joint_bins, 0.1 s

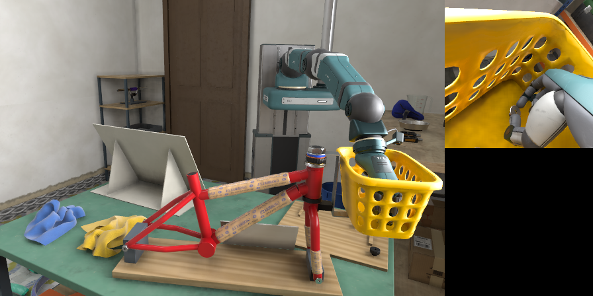R joints 0 84 27 38 0, 836 19 923, -11 0 -99, 99 1 -11, 6, tips 18 31 107, 19 61 108, 6 44 65. Torso joints 756. Base. Camera 1439 -322 1234, -97 2 -26, 2 100 2

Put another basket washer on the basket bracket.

128 130 125 129 128 0 128 127 128 128 128 128 128 128 128 128 128 128 128
